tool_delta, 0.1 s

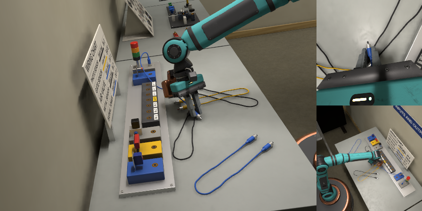R 49 604 964, 19 93 -31, -85 0 -52, 14. Camera 627, -7 50 86, 99 14 0

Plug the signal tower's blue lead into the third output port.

R500500500500500500486
